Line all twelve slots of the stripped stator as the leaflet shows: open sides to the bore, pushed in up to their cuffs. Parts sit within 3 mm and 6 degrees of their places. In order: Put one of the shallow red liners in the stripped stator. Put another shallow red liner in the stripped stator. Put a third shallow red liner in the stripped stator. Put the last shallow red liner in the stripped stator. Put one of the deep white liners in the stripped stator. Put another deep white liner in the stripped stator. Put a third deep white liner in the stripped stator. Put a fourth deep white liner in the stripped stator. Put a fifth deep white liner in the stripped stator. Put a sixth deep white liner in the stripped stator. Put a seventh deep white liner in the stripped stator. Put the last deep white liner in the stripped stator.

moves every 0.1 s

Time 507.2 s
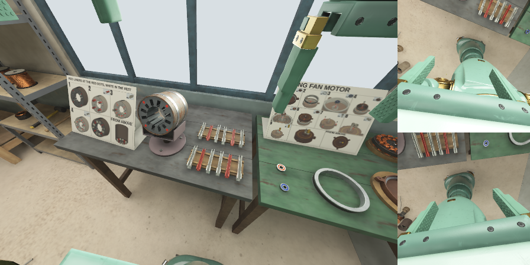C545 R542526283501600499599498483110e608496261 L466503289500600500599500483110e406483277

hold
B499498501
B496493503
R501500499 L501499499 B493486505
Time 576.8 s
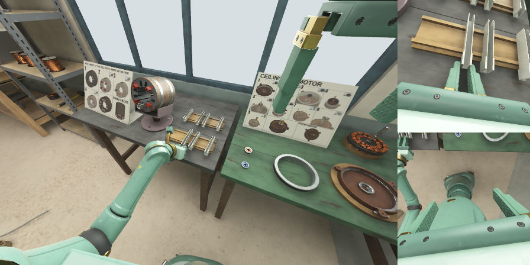C545 R542526283501600499599498483110e608495261 L482630354529567568591501460015e432614256

hold
hold
L499499500
hold
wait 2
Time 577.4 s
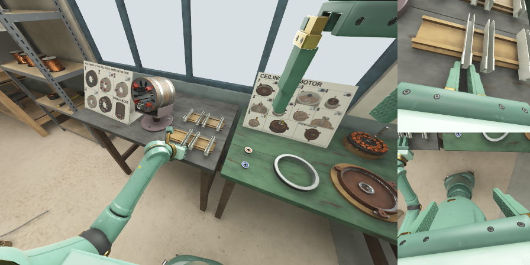C545 R542526283501600499599498483110e608496261 L482630354529567568591501460016e432614256

L496490497
L490480495
L480470490499500500500
L472465486498500500500
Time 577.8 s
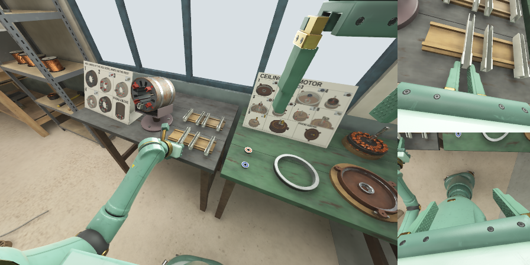C545 R542526283501600499599498483110e608496261 L477623352529567568591501460016e430614256

L466464484496500499500
L462466483493500499500
L460468484492500499500
L458469485492500498500
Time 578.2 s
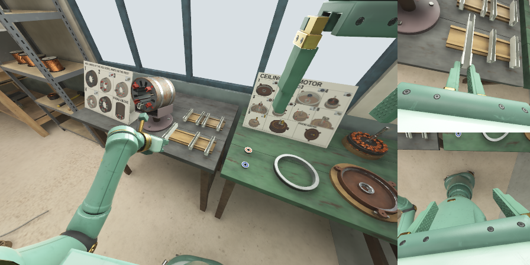C545 R542526283501600499599499483110e608496261 L462608345530572563591496460016e421611258

L457472488491500498500
L455474491491499498500
L453474495490499498500
L454475500490499498500e456466514
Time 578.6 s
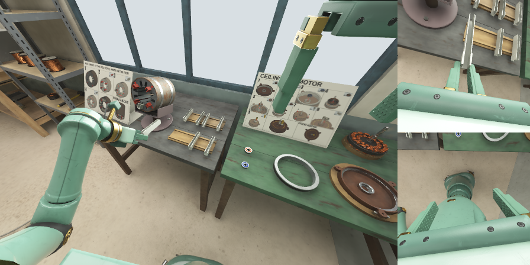C545 R542526283501600499599499483110e608496261 L444597341532578553592489462016e404602263

L456476509489499498500e462463518
L458478518488498498500e469460523
L466482529489497497500e482463529
L474486537491497497500e496469534
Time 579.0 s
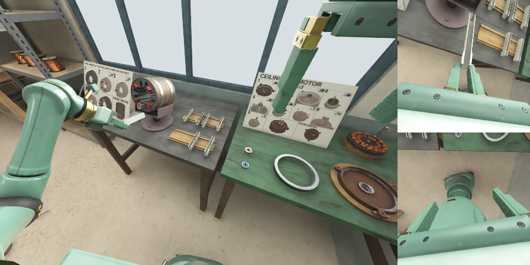C545 R542526283501600499599498483110e608496261 L427589348534585540592479466016e391586272

L488494539495498499500e510482533
L497500536498499500500e519492530
L503503526
L505503515
